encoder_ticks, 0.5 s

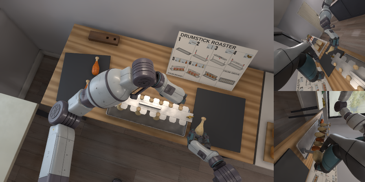R joints 27 78 -22 134 61 -28 -52, 584 -267 161, 77 -3 -63, 5 100 1, 22, tips 21 26 153, 23 83 155, 9 54 81. L joints 85 22 -45 99 86 -81 -48, 696 -86 333, 31 -20 -93, 29 95 -11, 25, tips 21 -27 153, 22 -90 155, 8 -55 93. Torso joints 506. Base. Camera 418 12 1216, 27 8 -96, 28 -96 0
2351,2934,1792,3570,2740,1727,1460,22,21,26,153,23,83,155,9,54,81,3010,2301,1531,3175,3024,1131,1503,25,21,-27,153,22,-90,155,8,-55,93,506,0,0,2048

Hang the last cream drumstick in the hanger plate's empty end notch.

2256,2853,1860,3618,2461,1841,1480,7,22,38,151,25,72,151,9,55,79,3008,2302,1531,3178,3020,1134,1502,25,22,-27,153,22,-90,155,8,-55,93,507,0,0,2048
